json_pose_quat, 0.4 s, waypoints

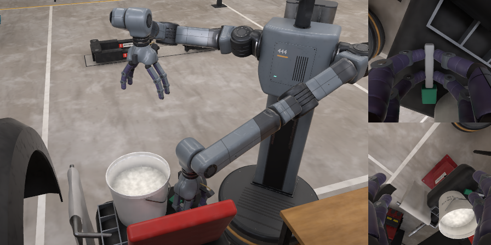R 499 -478 331, 0 0 -100, 0 100 0, 151, tips 22 -86 176, 22 85 176, -22 85 176, -22 -85 176. L 721 -169 17, 1 0 -100, 96 -27 0, 10, tips 22 14 175, 22 -16 175, -22 -15 175, -22 15 175. Camera 1432 171 933, -74 -38 -56, -45 89 0
{"right": {"position": [0.499, -0.478, 0.331], "rotation": [0.000, 0.000, -1.000, 0.000], "gripper": 0.151, "thumb": [0.022, -0.086, 0.176], "index": [0.022, 0.085, 0.176], "middle": [-0.022, 0.085, 0.176], "ring": [-0.022, -0.085, 0.176]}, "left": {"position": [0.721, -0.169, 0.017], "rotation": [0.000, -0.795, -0.606, -0.003], "gripper": 0.010, "thumb": [0.022, 0.014, 0.175], "index": [0.022, -0.016, 0.175], "middle": [-0.022, -0.015, 0.175], "ring": [-0.022, 0.015, 0.175]}}

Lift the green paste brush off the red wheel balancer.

{"right": {"position": [0.502, -0.466, 0.333], "rotation": [-0.005, 0.000, -1.000, -0.016], "gripper": 0.118, "thumb": [0.022, -0.070, 0.176], "index": [0.022, 0.065, 0.176], "middle": [-0.022, 0.065, 0.176], "ring": [-0.022, -0.065, 0.176]}, "left": {"position": [0.720, -0.168, 0.021], "gripper": 0.000, "thumb": [0.022, -0.001, 0.169], "index": [0.022, 0.006, 0.166], "middle": [-0.022, 0.006, 0.166], "ring": [-0.022, -0.006, 0.166]}}
